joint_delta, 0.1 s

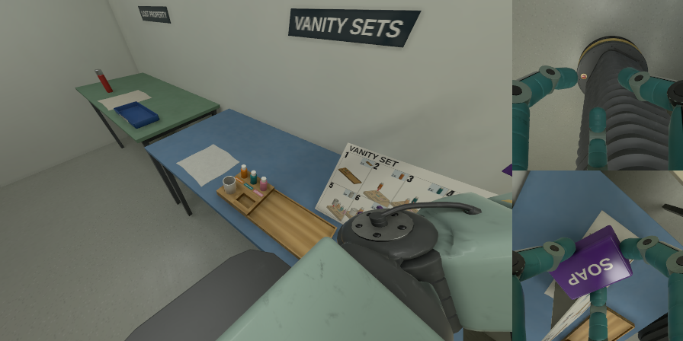R joints 48 138 -86 64 -81 90 -31, -109 -790 343, -3 -13 -99, -34 93 -11, 48, tips 0 -31 146, 26 16 146, -29 18 146. L joints 108 65 -93 128 -116 118 -10, 363 299 280, 0 1 -100, 83 -55 0, 43, tips 0 30 147, 25 -15 147, -26 -15 147. Torso joints 401. Base. Camera 84 -53 640, 57 -43 -70, -61 -79 0

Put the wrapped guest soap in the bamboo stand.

R499500501500500500501485t500514496i484491494m517489493 L500499500499500500500501i501499500m499499500 B531536453
